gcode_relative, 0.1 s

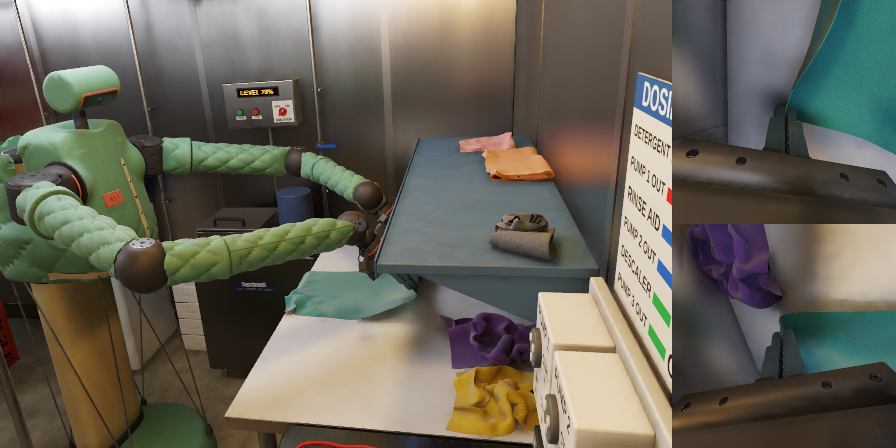R 1066 -88 1007, 66 10 -74, -73 -11 -67, 2. L 1040 169 1006, 67 2 -74, -74 -2 -67, 2. Base. Camera 1308 -1340 1646, -30 89 -34, 95 30 -8

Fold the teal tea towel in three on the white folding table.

T1 G91 G1 X6.3 Y0.1 Z-3.8 A0.1 B-0.5 C0.0 S0.7
T2 G91 G1 X4.8 Y0.8 Z-4.6 A0.4 B-0.5 C-0.1 S0.9
